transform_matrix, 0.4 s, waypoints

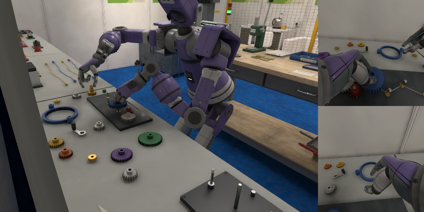R 540 -183 133, 19 53 -83, 94 -34 0, 23, tips 15 20 124, 15 73 125, 7 43 74, -10 40 66. L 449 -52 78, 18 -55 -81, -95 -31 0, 9, tips 15 -29 124, 15 -63 125, 6 -44 63, -10 -42 56. Camera 898 915 539, -53 -74 -42, -82 58 1
right matrix: 0.285 0.939 0.195 0.540 0.775 -0.345 0.529 -0.183 0.564 0.000 -0.826 0.133; gripper: 0.023; thumb: 0.015 0.020 0.124; index: 0.015 0.073 0.125; middle: 0.007 0.043 0.074; ring: -0.010 0.040 0.066
left matrix: 0.255 -0.949 0.184 0.449 -0.771 -0.314 -0.553 -0.052 0.583 -0.001 -0.812 0.078; gripper: 0.009; thumb: 0.015 -0.029 0.124; index: 0.015 -0.063 0.125; middle: 0.006 -0.044 0.063; ring: -0.010 -0.042 0.056

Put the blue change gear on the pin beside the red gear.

right matrix: 0.285 0.939 0.194 0.539 0.775 -0.345 0.529 -0.183 0.564 0.000 -0.826 0.133; index: 0.015 0.074 0.125; middle: 0.007 0.043 0.073; ring: -0.010 0.040 0.065
left matrix: 0.255 -0.949 0.183 0.449 -0.772 -0.314 -0.553 -0.052 0.582 0.000 -0.813 0.055; gripper: 0.000; thumb: 0.016 -0.043 0.121; index: 0.018 -0.050 0.121; ring: -0.010 -0.042 0.057
